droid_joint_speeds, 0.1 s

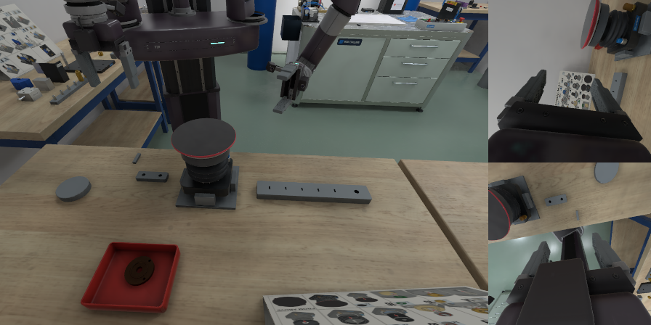R joints 5 -15 43 129 0 23 16, 262 -205 272, 0 0 -100, -35 -94 0, 85. L joints 56 54 47 103 -100 -86 67, 333 202 220, 71 -70 0, 0 0 -100, 85. Torso joints 879. Base. Camera 851 -71 499, -69 23 -68, 30 95 2

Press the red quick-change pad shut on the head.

done
